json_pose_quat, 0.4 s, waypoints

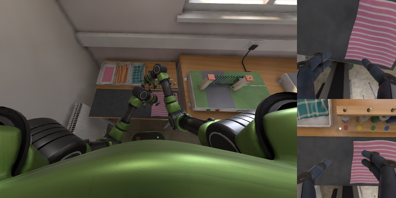R 534 -33 124, 1 0 -100, 2 -100 0, 71, tips 0 -45 146, 12 44 147, -12 43 147. L 366 -37 125, 1 -1 -100, 2 -100 1, 71, tips 0 45 145, 12 -44 147, -12 -44 146. Base. Head -3 66. Camera 86 0 877, 41 -2 -91, -5 -100 0
{"right": {"position": [0.534, -0.033, 0.124], "rotation": [0.001, -1.000, -0.008, -0.004], "gripper": 0.071, "thumb": [0.000, -0.045, 0.146], "index": [0.012, 0.044, 0.147], "middle": [-0.012, 0.043, 0.147]}, "left": {"position": [0.366, -0.037, 0.125], "rotation": [0.004, 1.000, 0.011, 0.003], "gripper": 0.071, "thumb": [0.000, 0.045, 0.145], "index": [0.012, -0.044, 0.147], "middle": [-0.012, -0.044, 0.146]}, "base": [0.000, 0.000, 0.000], "head": [-0.054, 1.152]}

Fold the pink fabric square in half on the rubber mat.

{"right": {"position": [0.537, -0.037, 0.123], "rotation": [0.001, -1.000, -0.008, -0.002], "index": [0.012, 0.043, 0.147], "middle": [-0.012, 0.044, 0.147]}, "left": {"position": [0.368, -0.041, 0.124], "rotation": [0.003, 1.000, 0.006, -0.001], "gripper": 0.072}, "base": [-0.018, -0.063, -0.104], "head": [-0.063, 1.134]}
